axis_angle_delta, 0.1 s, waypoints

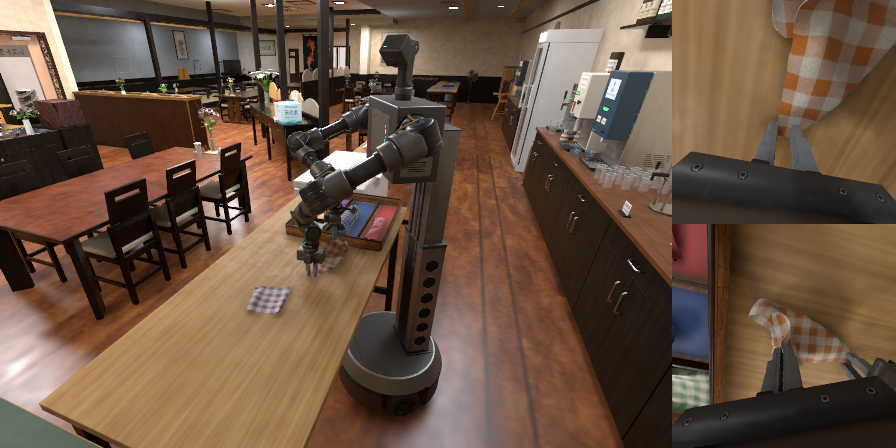R 302 -32 115, 0 0 -100, 8 100 0, 2. L 421 92 14, 0 -1 -100, -88 47 0, 18. Base. Camera 534 1261 841, -16 -88 -45, -98 18 0

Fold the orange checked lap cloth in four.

right position: 0.0 -0.1 0.0; rotation: 0.58 -0.53 -0.62 0.5; gripper: 0.3
left position: -0.3 0.3 -0.2; rotation: -0.33 -0.94 0.09 0.1; gripper: 1.0
base: 0.0 0.0 0.1
